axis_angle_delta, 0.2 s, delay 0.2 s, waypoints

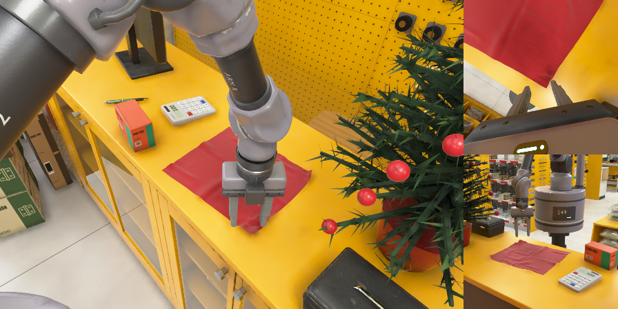R 415 -280 1031, 0 0 -100, 9 -100 0, 50. Camera 8 -246 1580, 74 1 -68, 5 -100 4

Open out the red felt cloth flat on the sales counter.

position: -0.2 -1.1 -2.8; rotation: -0.02 0.30 0.96 2.0
